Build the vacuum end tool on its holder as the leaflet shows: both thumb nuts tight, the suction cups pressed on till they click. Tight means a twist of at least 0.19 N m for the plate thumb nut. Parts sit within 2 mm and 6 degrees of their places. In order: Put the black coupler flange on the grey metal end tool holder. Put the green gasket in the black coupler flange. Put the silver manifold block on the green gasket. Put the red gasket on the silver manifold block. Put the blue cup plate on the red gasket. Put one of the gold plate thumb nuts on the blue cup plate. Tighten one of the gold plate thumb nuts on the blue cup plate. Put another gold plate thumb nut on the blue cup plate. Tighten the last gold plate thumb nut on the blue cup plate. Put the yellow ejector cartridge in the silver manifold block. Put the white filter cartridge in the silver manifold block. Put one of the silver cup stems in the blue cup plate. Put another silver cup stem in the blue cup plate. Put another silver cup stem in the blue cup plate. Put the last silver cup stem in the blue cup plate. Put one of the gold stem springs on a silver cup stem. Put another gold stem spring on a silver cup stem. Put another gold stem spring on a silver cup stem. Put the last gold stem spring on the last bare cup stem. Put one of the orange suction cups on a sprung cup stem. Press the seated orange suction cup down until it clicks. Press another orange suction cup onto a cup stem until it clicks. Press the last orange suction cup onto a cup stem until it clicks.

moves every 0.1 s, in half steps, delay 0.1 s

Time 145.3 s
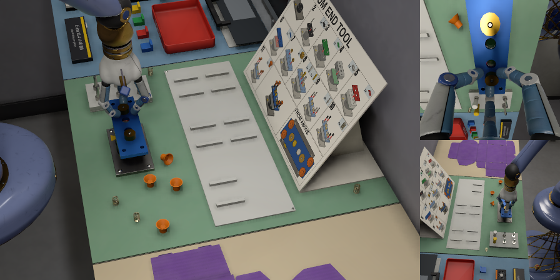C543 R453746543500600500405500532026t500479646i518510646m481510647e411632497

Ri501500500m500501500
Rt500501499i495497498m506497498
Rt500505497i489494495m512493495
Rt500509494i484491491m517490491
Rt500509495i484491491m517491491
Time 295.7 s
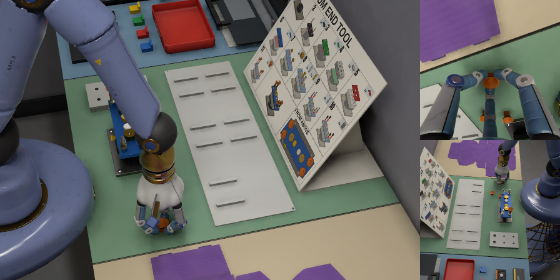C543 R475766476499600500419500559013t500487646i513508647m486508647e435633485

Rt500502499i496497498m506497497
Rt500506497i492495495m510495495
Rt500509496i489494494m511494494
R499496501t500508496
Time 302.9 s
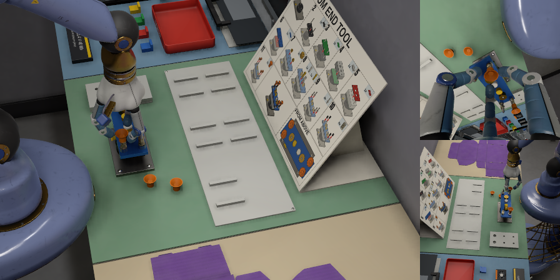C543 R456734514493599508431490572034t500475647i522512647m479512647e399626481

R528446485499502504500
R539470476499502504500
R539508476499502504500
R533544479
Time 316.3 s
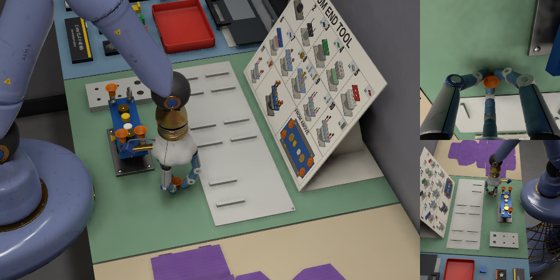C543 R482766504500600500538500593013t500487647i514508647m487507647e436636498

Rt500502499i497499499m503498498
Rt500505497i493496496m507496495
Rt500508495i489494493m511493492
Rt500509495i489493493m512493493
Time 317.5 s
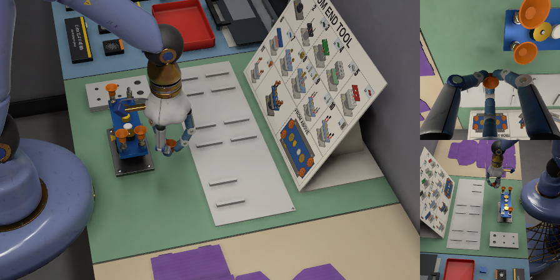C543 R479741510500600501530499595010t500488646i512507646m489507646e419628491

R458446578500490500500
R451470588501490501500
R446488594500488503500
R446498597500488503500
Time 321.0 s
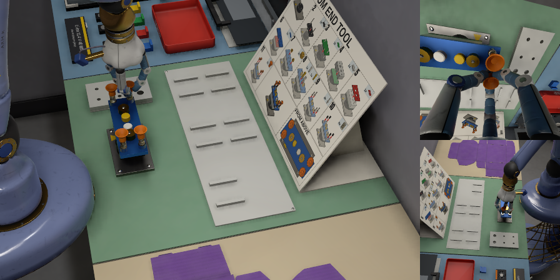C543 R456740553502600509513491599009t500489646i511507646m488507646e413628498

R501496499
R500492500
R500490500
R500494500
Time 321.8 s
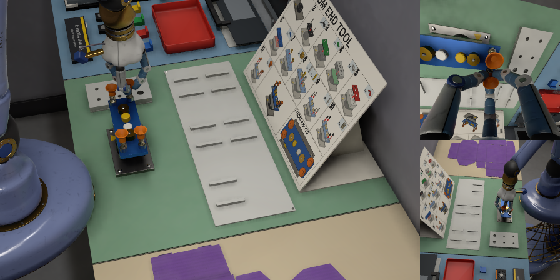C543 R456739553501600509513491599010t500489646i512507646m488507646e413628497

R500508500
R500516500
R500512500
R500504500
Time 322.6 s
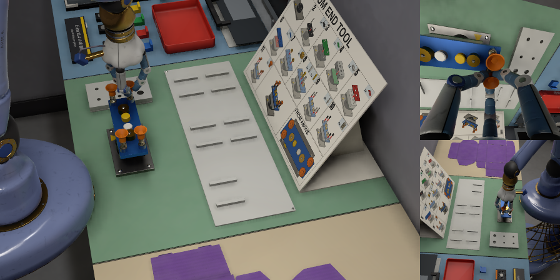C543 R456740553501600509513491599009t500489646i512507646m488507647e413628497

hold
hold
hold
R500502500
R500506500t499506497i493496496m508494495
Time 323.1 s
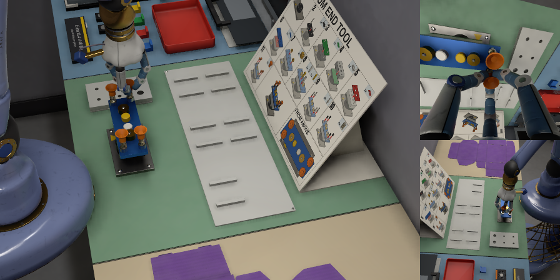C543 R456739553501600509513491599009t500489646i512507646m488507647e413628497

R500506500t500502499i498499499m503498499
R500504500t500499500i501500500m499500500
Rt500499500i501501500m499501500
Rt500498500i502501500m499501500
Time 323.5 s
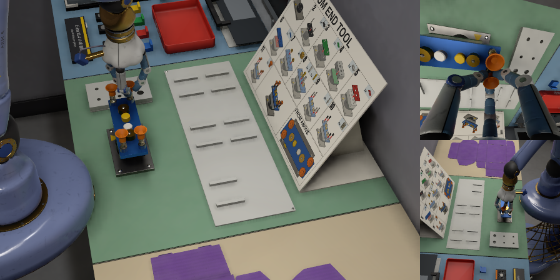C543 R456740553501600509513491599011t500488646i512507647m487507647e413628498

Rt500498500i502501500m498501500
Rt500494500i505503500m495503500
Rt500490500i508505500m492505500
Rt500491500i507504500
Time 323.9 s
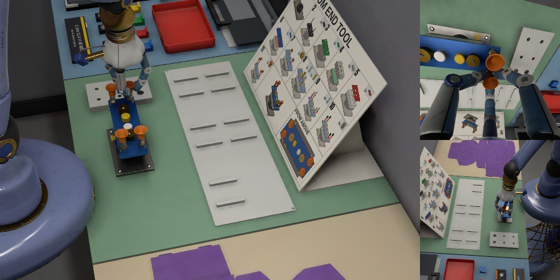C543 R456740553501600509513491599017t500485646i515509646m485508647e413628498

hold
Rt500497500
R500488500
R500466500
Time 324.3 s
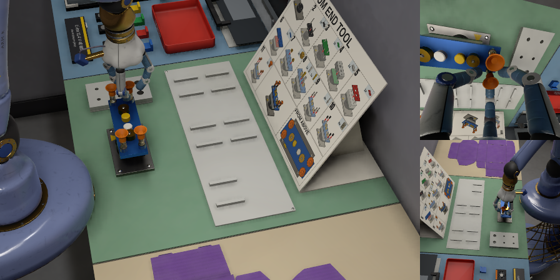C543 R456740553501600509513491599034t500475646i521512647m478513647e413628497

R500448500t500494500i505503500m495503499
R500438500497500500500t500489500i510506500m491505499
R500428500493500502500t500488500i511506500m489506500
R500418500490500502500
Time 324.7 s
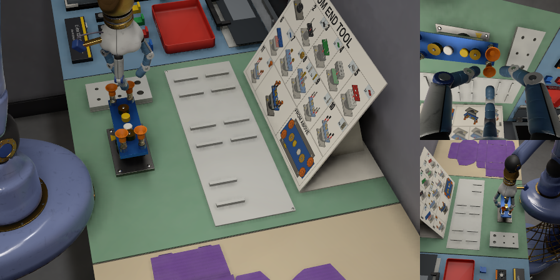C543 R456730553502600508513492599043t500470646i525515647m475515646e409627493

R500420500490500502500
R500432500492500503500
R499454501494502503500
R499480501
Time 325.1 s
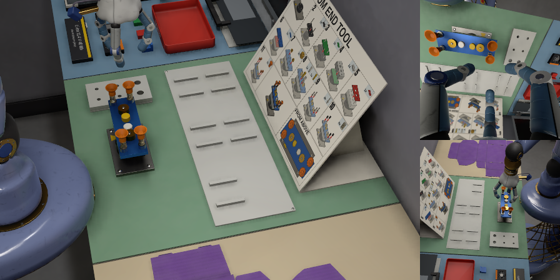C543 R455711553500600502514498599060t500462646i533519647m467519647e406626490

R500496500
hold
hold
hold
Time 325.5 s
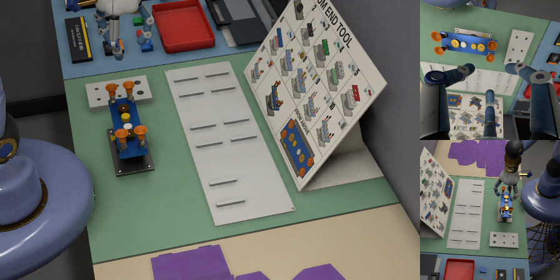C543 R455710553500600501514499599060t500462646i533519647m467519647e406626490

hold
hold
hold
hold
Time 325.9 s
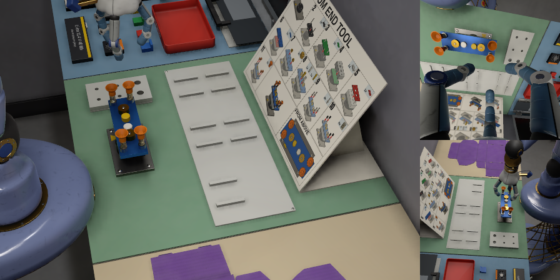C543 R455710553500600501514499599060t500462646i533519647m467519647e407626491

hold
hold
hold
hold
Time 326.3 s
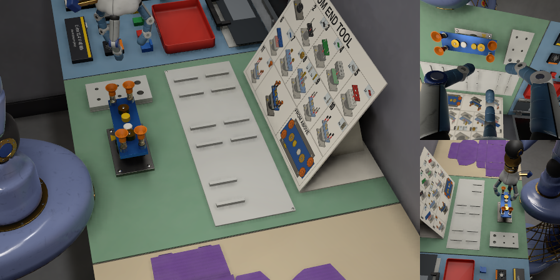C543 R455710553500600501514499599060t500462646i533519647m467519647e407626491

done
